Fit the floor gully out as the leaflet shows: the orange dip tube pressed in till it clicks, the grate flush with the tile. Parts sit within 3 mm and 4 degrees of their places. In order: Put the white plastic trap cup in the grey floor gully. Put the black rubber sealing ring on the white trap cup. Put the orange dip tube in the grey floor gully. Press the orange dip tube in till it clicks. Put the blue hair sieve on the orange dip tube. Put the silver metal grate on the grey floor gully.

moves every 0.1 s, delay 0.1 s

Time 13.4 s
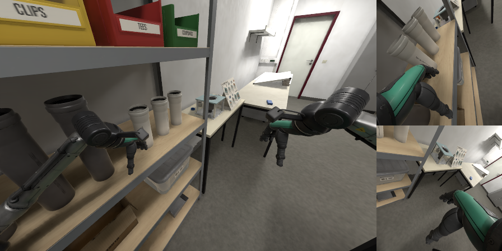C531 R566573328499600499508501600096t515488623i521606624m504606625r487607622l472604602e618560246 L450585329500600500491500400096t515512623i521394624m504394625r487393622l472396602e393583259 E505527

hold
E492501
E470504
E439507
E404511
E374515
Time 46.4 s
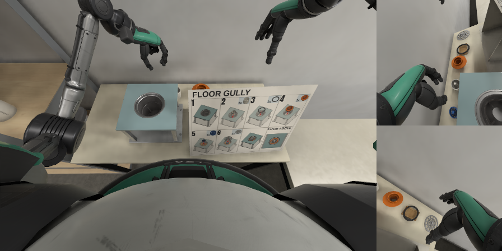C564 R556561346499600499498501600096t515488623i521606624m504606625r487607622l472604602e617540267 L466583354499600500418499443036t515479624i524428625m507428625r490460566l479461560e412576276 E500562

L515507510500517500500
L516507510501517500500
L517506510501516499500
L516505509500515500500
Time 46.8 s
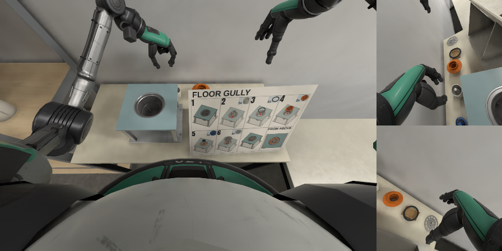C564 R556561346499600499498501600096t515488623i521606624m504606625r487607622l472604602e617540267 L473586359499600500407500464036t515479624i524428625m507428625r490460566l479461560e417573283 E500562

L513505508500513500500
L510504506500511500500
L506503504500507500500
L503501502
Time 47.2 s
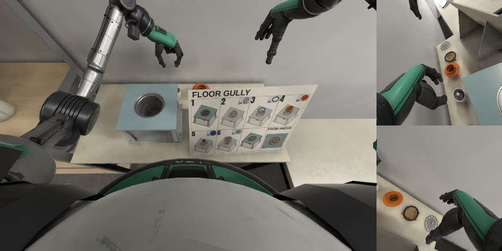C564 R556561346499600499498501600096t515488623i521606624m504606625r487607622l472604602e617540267 L477588362499600500402499480036t515479624i524428625m507428625r490460566l479461560e423569288 E500562

L501501500501501500500
hold
hold
L500506501t500499500i500501500m500501500
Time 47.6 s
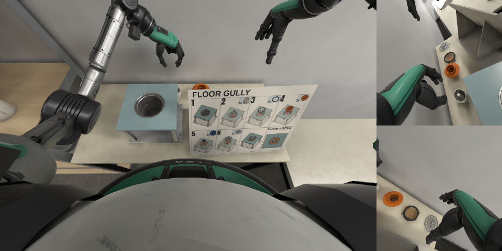C564 R556561346499600499498501600096t515488623i521606624m504606625r487607622l472604602e617540267 L478589362499600501402499482036t515479624i524428625m507428625r490460566l479461560e424569289 E500562

L500514502t500495500i500505500m500505500
L500524501
L500529501t500499500i500501500m499500500
L500532500t500493498i499504499m500503499r500500499l500500499
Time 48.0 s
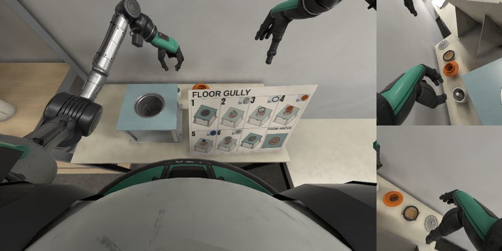C564 R556561346499600499498501600096t515488623i521606624m504606625r487607622l472604602e617540267 L478595363499600500402499482028t515474624i524432625m507432625r490460566l479461560e424570288 E500562

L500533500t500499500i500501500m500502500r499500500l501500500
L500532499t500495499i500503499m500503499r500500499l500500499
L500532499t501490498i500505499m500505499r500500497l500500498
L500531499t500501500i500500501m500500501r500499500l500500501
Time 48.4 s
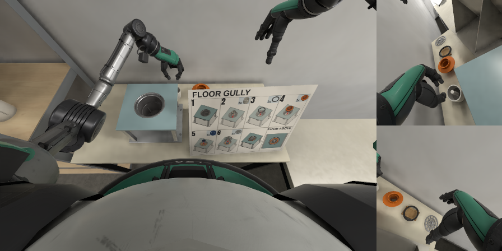C564 R556561346499600499498501600096t515488623i521606624m504606625r487607622l472604602e617540267 L478608363499600500402499482022t515471624i524434625m506434624r490460566l479461559e425574285 E500562

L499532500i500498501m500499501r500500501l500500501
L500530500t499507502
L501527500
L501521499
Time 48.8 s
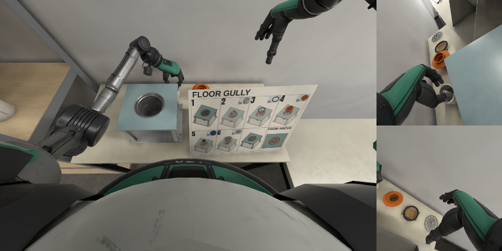C564 R556561346499600499498501600096t515488623i521606624m504606625r487607622l472604602e617540267 L478621363499600500402500482024t515472624i524433625m506434625r490460566l478461560e426576283 E500562

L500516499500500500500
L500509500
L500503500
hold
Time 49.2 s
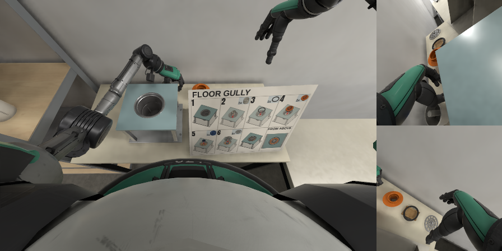C564 R556561346499600499498501600096t515488623i521606624m504606625r487607622l472604602e617540267 L478627362500600500402499482025t515473625i524433625m506434625r490460566l478461560e428577282 E500562

hold
hold
L500495500500499500500t500496500i500501500m500501500
L500489501t501492498i500504499m500503499r500500499l500500499
L499484501500497500500t500497500i500501500m500501500r500499500l501500500
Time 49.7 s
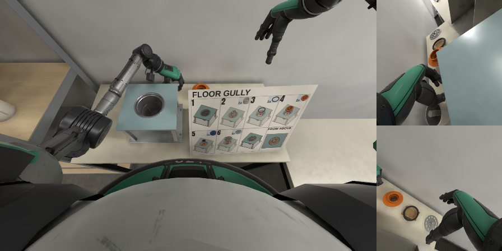C564 R556561346499600499498501600096t515488623i521606624m504606625r487607622l472604602e617540267 L478625362499600500402499481023t515471625i524434625m506434625r490460566l478461560e428577282 E500562

L498482501500495500500t500501500i500501500m500501500r500500501
L498483501500493500500r500500501
L497485502500491500500
L496490503500488500500
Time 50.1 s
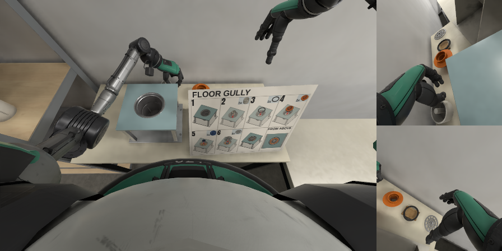C564 R556561346499600499498501600096t515488623i521606624m504606625r487607622l472604602e617540267 L478619363499600500403500474020t515470624i524435625m506435625r490460566l479461560e426577282 E500562

L495494503500486500500
L494497504500485499500
L493498505500484500500
L493500505500483500500
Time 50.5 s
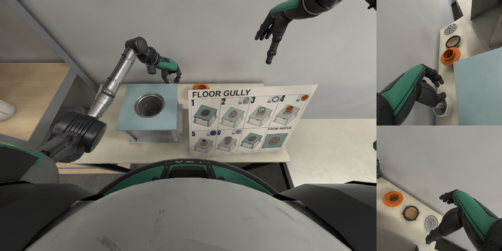C564 R556561346499600499498501600096t515488623i521606624m504606625r487607622l472604602e617540267 L475616365500600500410500456020t515471624i524435625m506436625r490460566l479461560e424579279 E500562

L494500505500483500500
L494499505500483500500
L494499505500482500500
L494499505500482500500
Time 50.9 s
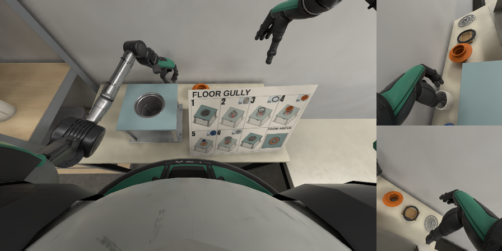C564 R556561346499600499498501600096t515488623i521606624m504606625r487607622l472604602e617540267 L473616367500600500423500436020t515471624i524435625m506436625r490460566l479461560e422581277 E500562

L494500506500483500500
L494499506500483500500
L494499505500483501500
L494499505501483501500
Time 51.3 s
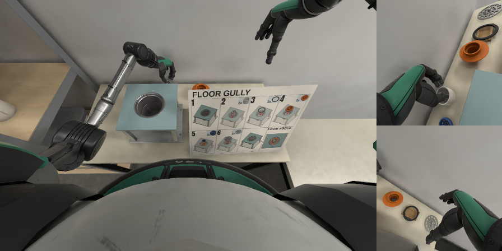C564 R556561346499600499498501600096t515488623i521606624m504606625r487607622l472604602e617540267 L470616369500600499441500419020t515471624i524435625m506436625r490460566l479461560e423583275 E500562

L494500505501483500500
L493501505500483500500
L493501505500483500500
L494502504500485500500
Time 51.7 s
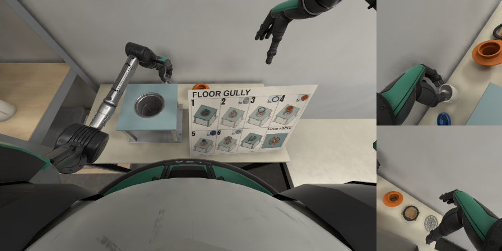C564 R556561346499600499498501600096t515488623i521606624m504606625r487607622l472604602e617540267 L467616371500600500462500408020t515471624i524435625m506436625r490460566l479461560e424584273 E500562

L496504504500486500500
L497507503500489501500
L497509503500492501500
L498508502500495501500
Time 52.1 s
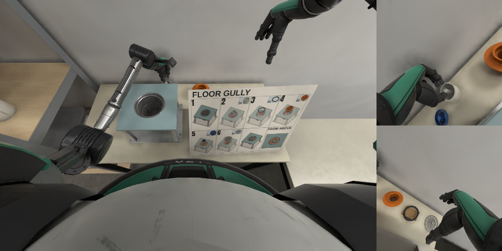C564 R556561346499600499498501600096t515488623i521606624m504606625r487607622l472604602e617540267 L466618372500600500479500402020t515471624i524435625m506436625r490460566l479461560e427585273 E500562

L498506501500496500500
hold
L500501500
hold
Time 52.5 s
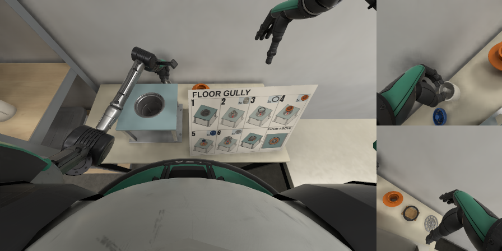C564 R556561346499600499498501600096t515488623i521606624m504606625r487607622l472604602e617540267 L465621373500600500483500401020t515471624i524435625m506436625r490460566l479461560e428586272 E500562

hold
hold
L500501500
L500502500
L500504500
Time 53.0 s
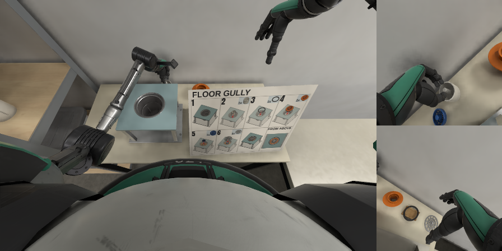C564 R556561346499600499498501600096t515488623i521606624m504606625r487607622l472604602e617540267 L465621373500600500483500401020t515471624i524435625m506436625r490460566l479461560e428586272 E500562

L499505500
L499506500
L499506500
L500506499
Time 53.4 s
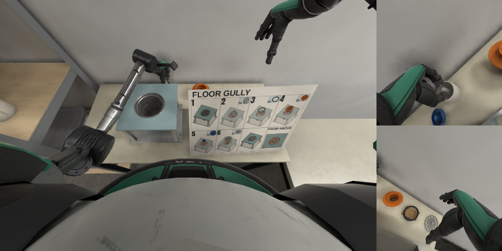C564 R556561346499600499498501600096t515488623i521606624m504606625r487607622l472604602e617540267 L465623373500600500483500401020t515471624i524435625m506436625r490460566l479461560e428586272 E500562

L500506499
L500505500
L500504500
L500503500
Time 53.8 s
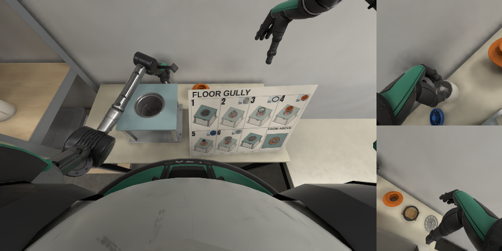C564 R556561346499600499498501600096t515488623i521606624m504606625r487607622l472604602e617540267 L465625373500600500483500401020t515471624i524435625m506436625r490460566l479461560e428587271 E500562

L500503499
hold
hold
hold
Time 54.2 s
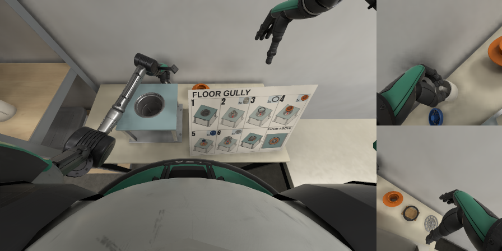C564 R556561346499600499498501600096t515488623i521606624m504606625r487607622l472604602e617540267 L465626373500600500483500401020t515471624i524435625m506436625r490460566l479461560e428587271 E500562

Lt500495500i500505500m500505500
hold
Lt500495500i500505500m500505500
Lt500496500i500505500m500505500
Lt500496500i500505500m500505500
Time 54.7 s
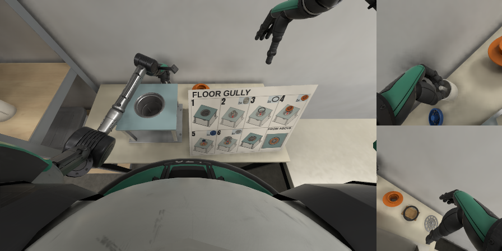C564 R556561346499600499498501600096t515488623i521606624m504606625r487607622l472604602e617540267 L465626373500600500483500401010t515466624i524441625m506441625r490460566l479461560e428587271 E500562

Lt500498500i500506500m500505500
Lt500501500i500500499m500505500
Lt500497499i499502499m500501499
Lt501491498i499503499m500501499r500500498l500500499
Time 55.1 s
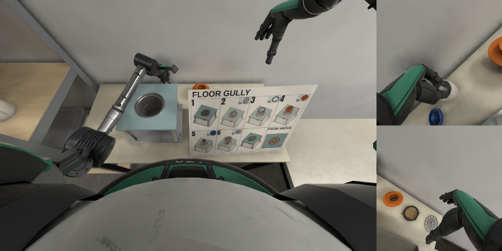C564 R556561346499600499498501600096t515488623i521606624m504606625r487607622l472604602e617540267 L465626373500600500483500401007t515466625i524443626m506446626r490460566l479461560e428587271 E500562

Lt501489497i499505499r500500497l500500497
Lm500502499
Lt501492497m500503498r500500497
Lt501493498r500500497l501500498
Ll501499498
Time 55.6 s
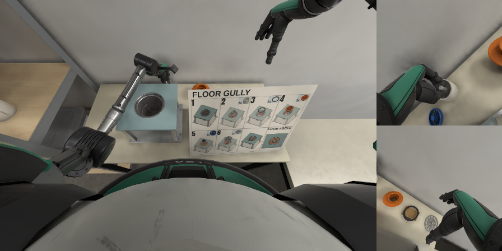C564 R556561346499600499498501600096t515488623i521606624m504606625r487607622l472604602e617540267 L465626373500600500483500401005t515464624i524443626m506445625r490460563l479461557e428587271 E500562

Lr500500497l500499498
L500499500
L500493499t501492498r500499498l500500498
L500486498
L499478498
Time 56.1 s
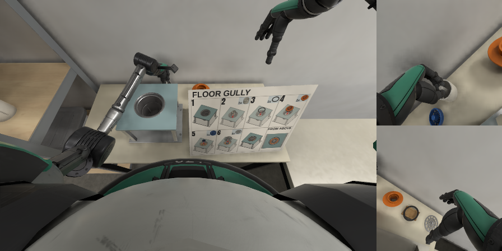C564 R556561346499600499498501600096t515488623i521606624m504606625r487607622l472604602e617540267 L465625372500600500483500401005t515464625i524443626m507445625r490460559l479460554e428587271 E500562

L498473498r499499499l500499499
L498469497500501500500
L499468497500502500500
L500468496500504500500
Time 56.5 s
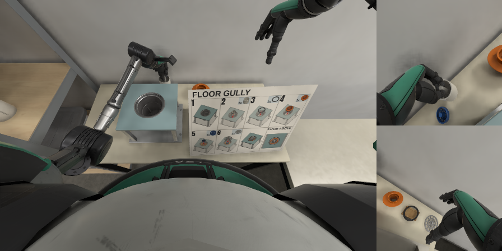C564 R556561346499600499498501600096t515488623i521606624m504606625r487607622l472604602e617540267 L464614371500600500482500402005t515464625i524443626m507445625r490459558l478459552e426586272 E500562

L501469496500504500500
L500469496499504500500
L500469497499504500500
L500469497500505500500
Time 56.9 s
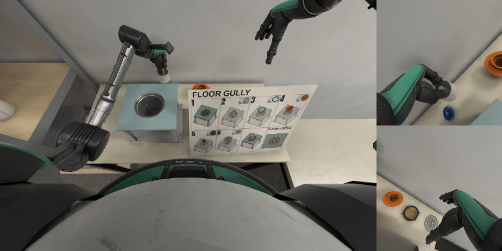C564 R556561346499600499498501600096t515488623i521606624m504606625r487607622l472604602e617540267 L465602370500600500477500403005t515464625i524443626m507445625r490459558l478459552e425583274 E500562

L500470497500505500500
L500469497500505500500
L500470496499504500500
L499472494500505500500
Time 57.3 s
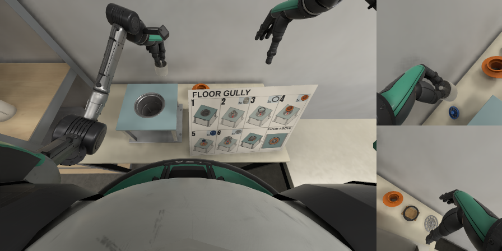C564 R556561346499600499498501600096t515488623i521606624m504606625r487607622l472604602e617540267 L465590369500600500471500404005t515464625i524443626m507445625r490459558l478459552e424580278 E500562

L499475491500505500500
L497482485500506500500
L497488479499507500500
L496494474499507500500
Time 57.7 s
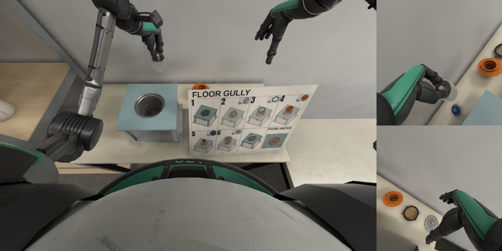C564 R556561346499600499498501600096t515488623i521606624m504606625r487607622l472604602e617540267 L464581364500600500464500407005t515464625i524443626m507445625r490459558l478459552e422578280 E500562

L495498472500507500500t502491497i499506498r500499499
L495500471500508500500t502490497m499504499r500499498l500499499
L496500470499508500500t502489497i499507498
L495499471499508500500r500499499
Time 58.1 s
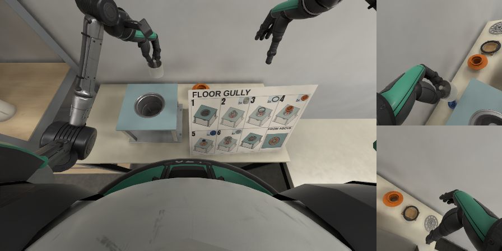C564 R556561346499600499498501600096t515488623i521606624m504606625r487607622l472604602e617540267 L462580353500600501454500411004t515463624i524443626m506446625r490458557l478458552e417581274 E500562

L495500471499508500500m500502499r500499499
L494500471499508500500i498508497
L495499470499508500500
L495498469500508500500
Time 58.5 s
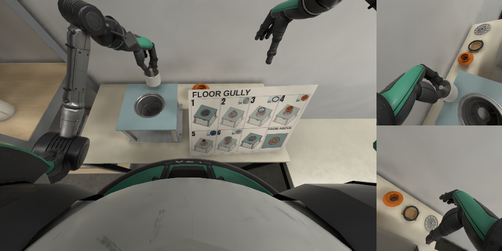C564 R556561346499600499498501600096t515488623i521606624m504606625r487607622l472604602e617540267 L461580341500600500445500417003t515463624i525443626m506446625r490457556l478458551e413583267 E500562

L496499469500508500500
L495500469499508500500
L494501470499508500500
L495503472499507500500
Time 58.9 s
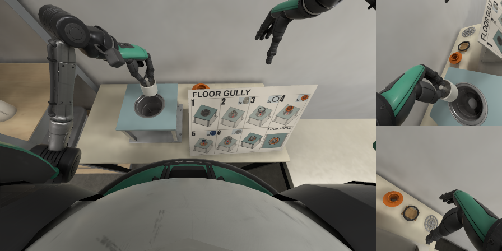C564 R556561346499600499498501600096t515488623i521606624m504606625r487607622l472604602e617540267 L459580329500600500436500423003t515463624i525443626m506446625r490457556l478458551e408585259 E500562

L496506476499506500500e495506479
L497511484499504500500
L498515491500503500500
L499515496
